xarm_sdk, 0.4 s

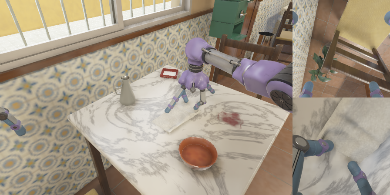R 596 -664 775, -1 0 -100, 95 -31 -1, 47, tips 0 -33 179, 143 0 161, 0 33 179, -144 0 160. L 798 75 998, 6 5 -100, -47 -88 -7, 195, tips 0 110 179, 110 0 179, 0 -110 179, -110 0 179. Camera 269 5 1326, 56 -60 -58, -74 -67 -3
right.set_servo_cartesian([596.3, -664.5, 775.5, -179.5, 0.2, 71.8])
right.set_gripper_position(203)
right.move_thumb(0.0, -33.4, 179.0)
right.move_index(142.6, 0.0, 160.6)
right.move_middle(-0.1, 32.9, 178.9)
right.move_ring(-143.6, 0.0, 159.8)
left.set_servo_cartesian([798.4, 74.6, 997.6, -175.9, -1.4, -28.0])
left.set_gripper_position(850)
left.move_thumb(0.0, 109.8, 178.8)
left.move_index(109.9, 0.0, 178.8)
left.move_middle(0.0, -109.9, 178.8)
left.move_ring(-109.9, 0.0, 178.8)

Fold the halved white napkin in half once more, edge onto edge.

right.set_servo_cartesian([596.4, -664.6, 768.3, -179.5, 0.2, 71.8])
right.set_gripper_position(205)
right.move_thumb(0.0, -33.2, 178.9)
right.move_index(146.3, 0.0, 157.1)
right.move_middle(-0.1, 33.4, 179.0)
right.move_ring(-146.4, 0.0, 157.8)
left.set_servo_cartesian([798.4, 74.6, 997.5, -175.9, -1.4, -28.0])
